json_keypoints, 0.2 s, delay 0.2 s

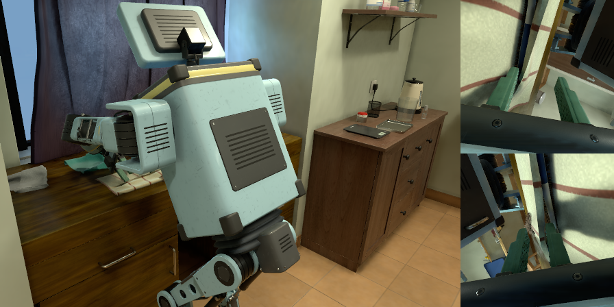R 429 -44 797, -87 0 -49, 49 1 -87, 23. L 428 72 800, -88 -1 -48, -48 0 88, 50. Base. Camera -731 745 1399, 63 -69 -36, -73 -69 4
{"right": {"points": [533.5, -44.0, 855.0, 418.1, -44.2, 815.6, 439.2, -44.0, 777.6]}, "left": {"points": [533.2, 73.1, 857.9, 411.4, 72.4, 830.4, 444.9, 72.5, 769.5]}, "base": [0.0, 0.0, 0.000]}

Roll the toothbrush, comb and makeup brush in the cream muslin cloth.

{"right": {"points": [533.5, -44.0, 855.0, 419.6, -44.2, 813.0, 437.8, -44.0, 780.3]}, "left": {"points": [551.8, 72.6, 868.9, 429.9, 71.8, 841.3, 463.6, 72.0, 780.4]}, "base": [0.0, 0.1, 0.000]}
